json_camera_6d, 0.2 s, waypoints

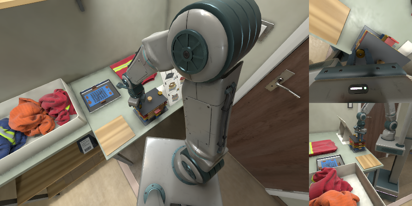R -90 19 664, 0 54 84, 28 -81 52, 25. Base. Head 6 57. Camera 703, 0 -54 -84
{"arm": {"position": [-0.090, 0.019, 0.664], "rotation": [-0.961, -0.232, 0.149, 0.276, -0.808, 0.520], "gripper": 0.025}, "base": [0.000, 0.000, 0.000], "head": [0.099, 1.000]}

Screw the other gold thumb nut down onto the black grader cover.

{"arm": {"position": [-0.091, 0.019, 0.666], "rotation": [-0.947, -0.270, 0.174, 0.321, -0.796, 0.513], "gripper": 0.021}, "base": [0.000, 0.000, 0.001], "head": [0.098, 1.000]}
